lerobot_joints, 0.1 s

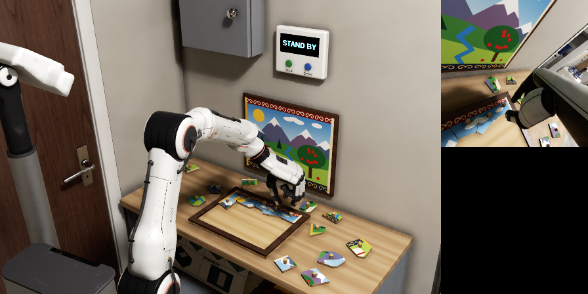R joints -2 19 100 -62 62 76, 671 -100 84, 2 -3 -100, 43 -90 3, 11, tips 22 44 177, 22 89 178, 8 62 105, -14 57 94, -30 55 85. Torso joints 435. Base. Camera -583 -567 952, 78 44 -45, 47 -88 -5
{"j1.pos": -1.8, "j2.pos": 18.8, "j3.pos": 100.3, "j4.pos": -62.4, "j5.pos": 61.9, "j6.pos": 75.6, "grip.pos": 8, "thumb_x.pos": 21.6, "thumb_y.pos": 43.8, "thumb_z.pos": 177.0, "index_x.pos": 22.1, "index_y.pos": 89.3, "index_z.pos": 177.9, "middle_x.pos": 8.5, "middle_y.pos": 62.3, "middle_z.pos": 104.8, "ring_x.pos": -13.8, "ring_y.pos": 56.7, "ring_z.pos": 94.1, "little_x.pos": -30.1, "little_y.pos": 55.4, "little_z.pos": 84.5, "t1.pos": 434.5, "forward.pos": 0.0, "left.pos": 0.0, "turn_left.pos": 0.0}

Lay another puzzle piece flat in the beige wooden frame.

{"j1.pos": 3.7, "j2.pos": 17.4, "j3.pos": 103.4, "j4.pos": -61.7, "j5.pos": 53.3, "j6.pos": 72.9, "grip.pos": 8, "thumb_x.pos": 21.8, "thumb_y.pos": 43.9, "thumb_z.pos": 177.0, "index_x.pos": 21.8, "index_y.pos": 89.2, "index_z.pos": 177.8, "middle_x.pos": 8.8, "middle_y.pos": 62.4, "middle_z.pos": 104.7, "ring_x.pos": -13.8, "ring_y.pos": 56.9, "ring_z.pos": 93.5, "little_x.pos": -29.8, "little_y.pos": 55.3, "little_z.pos": 84.6, "t1.pos": 434.5, "forward.pos": 0.0, "left.pos": 0.0, "turn_left.pos": 0.0}
